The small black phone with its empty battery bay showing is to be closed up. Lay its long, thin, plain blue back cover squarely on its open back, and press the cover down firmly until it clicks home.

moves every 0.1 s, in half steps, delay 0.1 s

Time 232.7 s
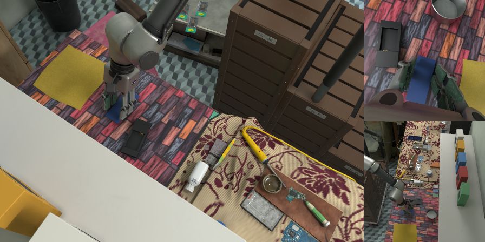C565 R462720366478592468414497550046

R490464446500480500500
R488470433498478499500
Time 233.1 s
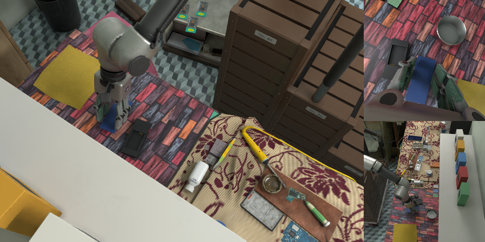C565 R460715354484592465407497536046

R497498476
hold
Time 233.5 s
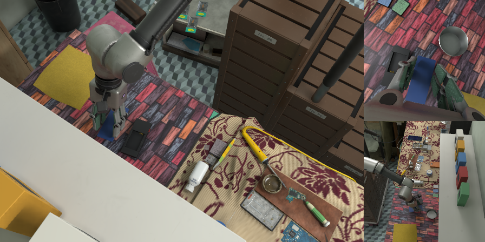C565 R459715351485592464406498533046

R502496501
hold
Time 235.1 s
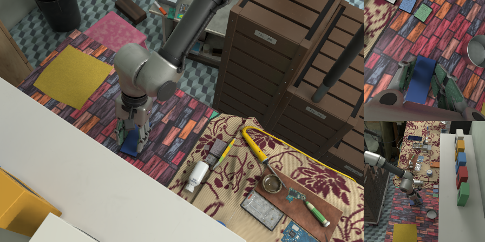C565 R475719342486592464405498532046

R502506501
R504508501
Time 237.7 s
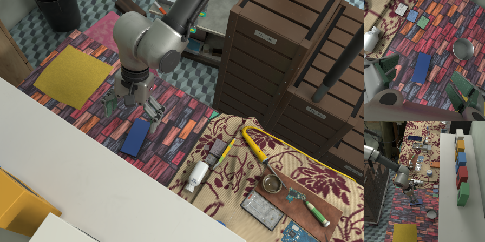C565 R477701348486592464405498532112

hold
hold
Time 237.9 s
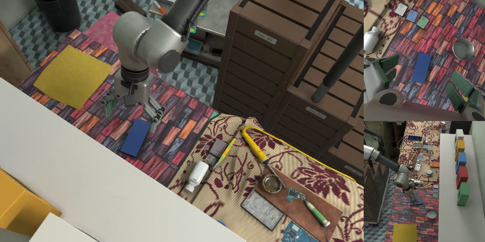C565 R477701348486592464405498532112

hold
hold
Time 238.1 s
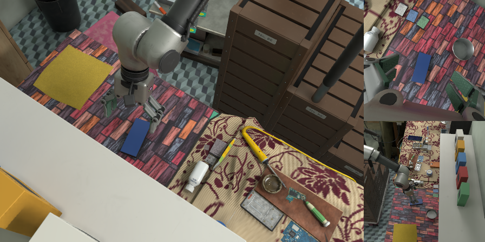C565 R477701348486592464405498532112

hold
hold
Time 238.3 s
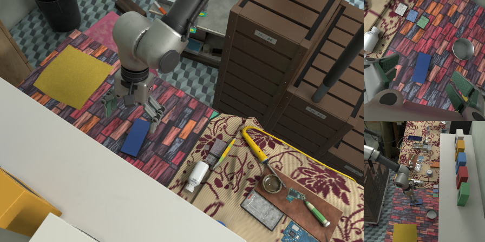C565 R477701348486592464405498532112

hold
hold
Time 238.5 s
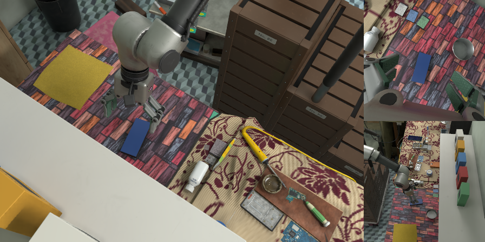C565 R477701348486592464405498532112

hold
hold
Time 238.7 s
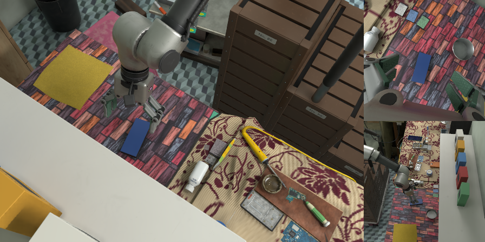C565 R477701348486592464405498532112

hold
hold
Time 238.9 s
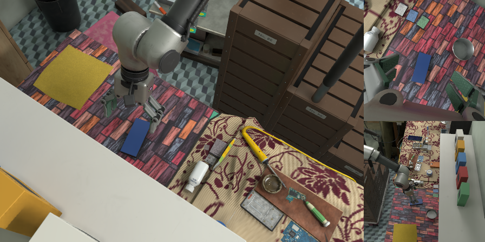C565 R477701348486592464405498532112

hold
hold
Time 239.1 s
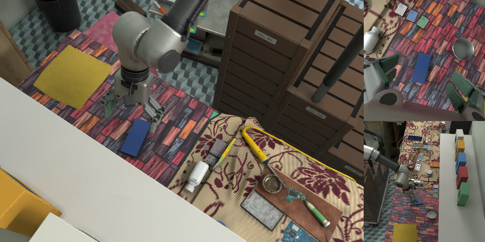C565 R477701348486592464405498532112

done
